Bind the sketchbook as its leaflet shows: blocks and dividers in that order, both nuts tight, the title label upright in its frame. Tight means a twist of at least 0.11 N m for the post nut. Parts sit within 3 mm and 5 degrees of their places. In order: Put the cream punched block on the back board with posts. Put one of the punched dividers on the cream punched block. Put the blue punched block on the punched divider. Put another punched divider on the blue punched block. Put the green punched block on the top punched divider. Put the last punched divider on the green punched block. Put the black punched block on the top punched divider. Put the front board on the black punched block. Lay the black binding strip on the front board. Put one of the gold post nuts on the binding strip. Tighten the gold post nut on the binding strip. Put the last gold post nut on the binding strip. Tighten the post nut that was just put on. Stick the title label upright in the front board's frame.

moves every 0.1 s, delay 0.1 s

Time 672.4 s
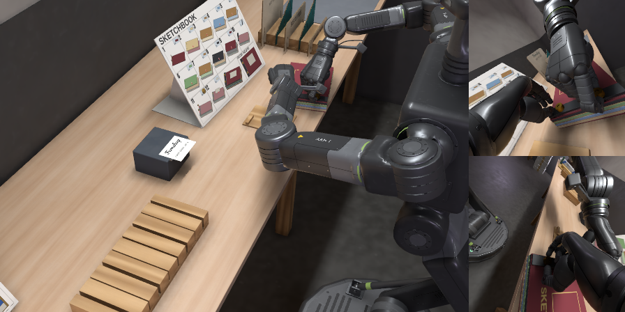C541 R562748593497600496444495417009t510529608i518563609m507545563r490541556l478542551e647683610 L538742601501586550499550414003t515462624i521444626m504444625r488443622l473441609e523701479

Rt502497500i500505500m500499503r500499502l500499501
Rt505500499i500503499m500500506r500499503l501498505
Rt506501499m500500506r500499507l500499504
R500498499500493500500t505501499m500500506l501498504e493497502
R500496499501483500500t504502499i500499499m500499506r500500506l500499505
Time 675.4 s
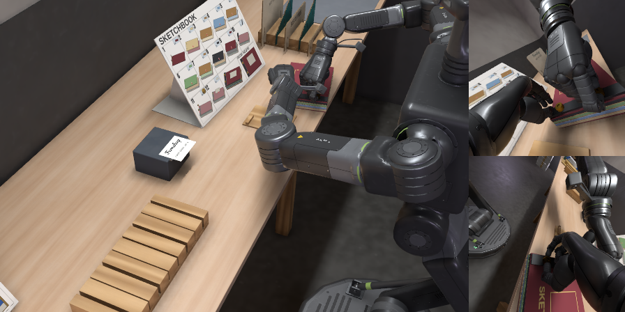C541 R562748594500600499445500417004t514533606i520560607m506544563r490541556l477541551e646682610 L538742601501586550499550414004t515462624i521444626m504444625r488443622l473441609e523701479

Rl501500500
Rt506515491i501486491 Lt500505502
Rt503507497i500494497
Rt500499500i501500500r500499500l501500500
Ri501501500l501500500
Rt499498500i500502500l501500500
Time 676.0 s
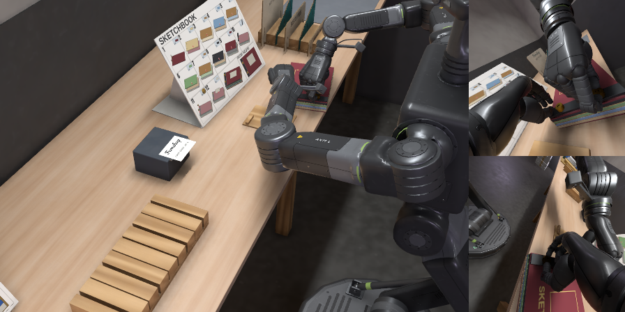C541 R562748594500600500444500417005t515533606i520560607m506545563r490542556l477542551e647682610 L538742601501586550499550414004t515462624i521444626m504444625r488443622l473441609e523701479

Rt500497500i500503500
Rt500496500i501504500r500501500
Rt500495501
Rt500497500i500502500m500500501
Rt502499500i499502500m500499505r500499502l500500501
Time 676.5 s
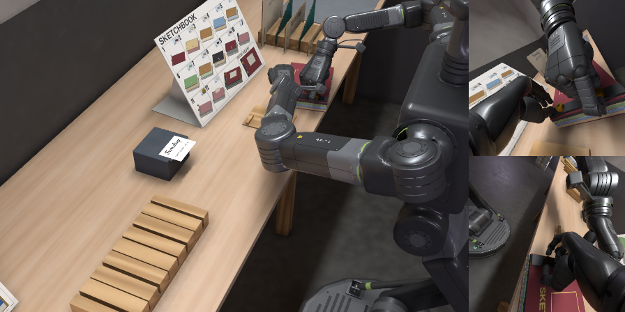C541 R562748593501600500444500417012t514528606i520565607m506545563r490542556l477542551e647682610 L538742601501586550499550414003t515462624i521444626m504444625r488443622l473441609e523701479

Ri498501500m500499506r500498506l501498505
R500498500500493500500t503501500i498501500m500500506r500499505l501499504
R500497499500483500500i498500500m500499507r500499508l501498507
R499497499500473500500m500500505l501499505e478504503
R499498498500466500500t500501500m500500504
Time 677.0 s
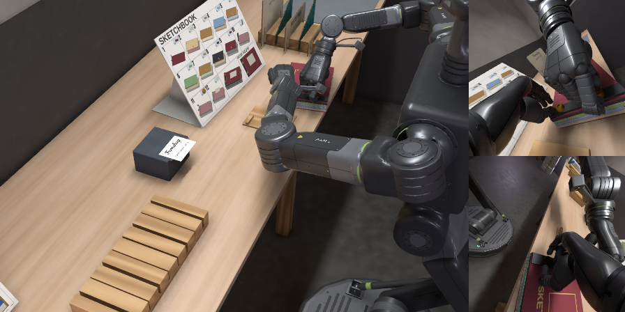C541 R562748593500600500454500411013t517527607i518566607m506544571r490540562l478540556e644683611 L538742601501586550499550414004t515462624i521444626m504444625r488443622l473441609e523701479

R499499498500465500500t500502499i500499500m500500501r500500501
R499501498500468500500t500501500i500500501
R500501499500477500500t500502500i500498500
R500500499500488500500t501506498i501494498m500500498r500500498l500500498
Rt501500500i500499500m500500501r499500500l501500500
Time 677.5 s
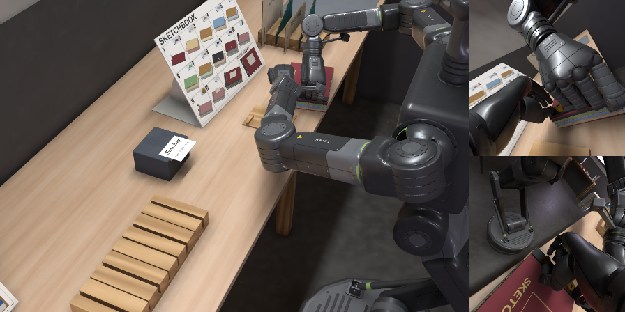C541 R562748593500600499507499400011t517529606i518566608m506544574r490540566l479539560e631687611 L538742601501586550499550414003t515462624i521444626m504444625r488443622l473441609e523701479

R500499499501499499500t500503499i500497499m500500499r500500499l500500499
Rt501507497i501494497m500500497r500501498l500501498
R500499499500500500500t501514494i502487494r500500497l500500497
Rt502515492i503487493m500500497r500500497l501501497
Rt501516492i502486493m500500497r500500497
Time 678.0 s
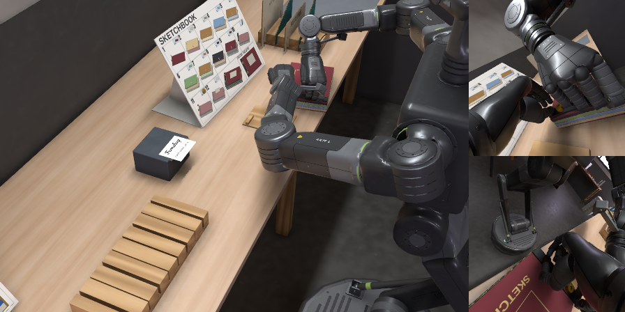C541 R562748593500600500511500401004t518533605i519561606m507544571r490540564l478540557e629687611 L538742601501586550499550414004t515462624i521444626m504444625r488443622l473441609e523701479

R501499499500509500500t501517492r500500497l501501498
R501499499501522500500i502485492m500500497r500500497l500501498
R500500499501530500500t502516491i503485492m499500497l500501498
R501500499500532500500t502517491i501484491r499500497l500501498
R502500498500532500500t503517491m500500497r499501498l501501498
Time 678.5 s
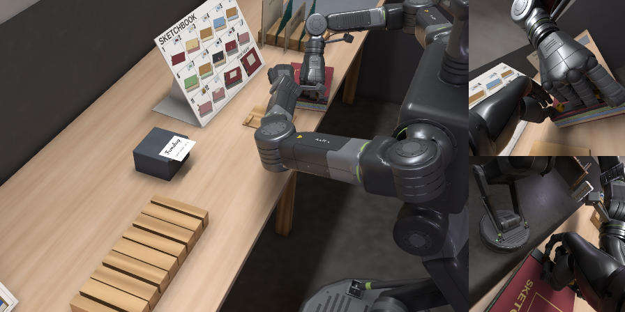C541 R561748594500600500485500401003t516534606i524560607m507544566r491540559l478541553e636686611 L538742601501586550499550414003t515462624i521444626m504444625r488443622l473441609e523701479

R500500498500530500500t505517491m500501498l501501498
R499500498500522500500m500501498r500501499
R499500498500512500500t506517491r500501499
Lt500506502
Rt505513493i499488493r499501499
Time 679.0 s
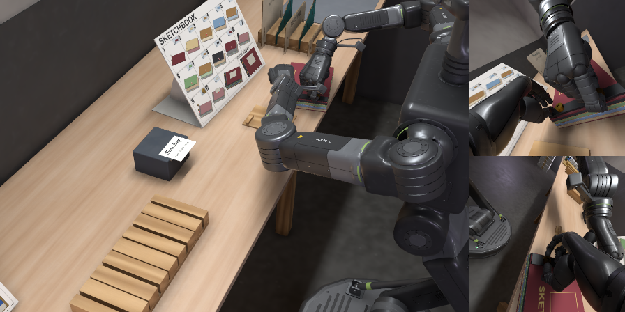C541 R562748593501600499445500416004t514534606i521560608m506545563r491541557l477542551e646683610 L538742601501586550499550414003t515462624i521444626m504444625r488443622l473441609e523701479

Rt506515492i500487492r499502499
Rt506516491i502485491
Rt504516491i503486491
Rt501508497i501493497r500501500l501500500
Rt499500500i500501500r500499500l500500501
